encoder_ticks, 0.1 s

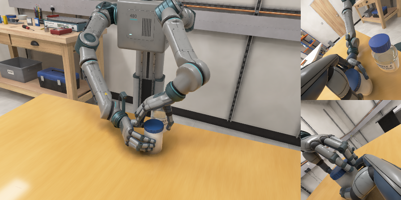R joints 71 0 58 47 93 -34 -77, 627 208 56, -7 98 -16, 100 7 2, 55, tips 18 11 123, 21 81 123, 4 81 123, -12 81 120, -28 77 107. L joints 106 -10 -40 57 -134 102 18, 618 205 102, 2 1 -100, 4 100 1, 81, tips 15 1 122, 21 -95 122, 4 -96 123, -13 -96 119, -28 -96 102. Torso joints 799. Camera 1238 330 507, -87 -20 -45, -25 97 6
2858,2049,2710,2586,3105,1657,1174,55,18,11,123,21,81,123,4,81,123,-12,81,120,-28,77,107,3249,1935,1595,2692,527,3211,2248,81,15,1,122,21,-95,122,4,-96,123,-13,-96,119,-28,-96,102,799

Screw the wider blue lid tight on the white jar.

2858,2049,2710,2586,3105,1658,1176,40,18,46,112,20,59,120,4,68,120,-12,78,120,-28,75,107,3352,1886,1655,2903,718,2965,2468,81,15,1,122,21,-95,122,4,-96,123,-13,-97,119,-28,-96,102,799
